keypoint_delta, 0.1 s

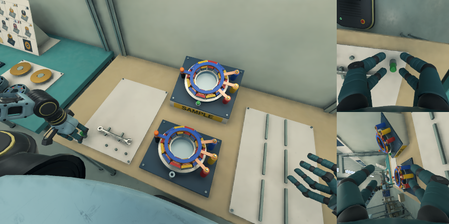R 384 465 112, -54 26 80, 15 97 -22, 69, tips 19 -43 131, 19 43 131, -19 42 131, -19 -42 131. L -376 593 277, -1 100 0, -96 0 27, 27, tips 19 22 131, 19 -22 131, -19 -21 131, -19 21 131. Base. Camera 1531, 0 83 55, 100 0 0

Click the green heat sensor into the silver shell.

R500500500499496501501504499t500500500r500500500 L500508500508501498490501503t500497499i500504499m500503499r500497499 B500500500
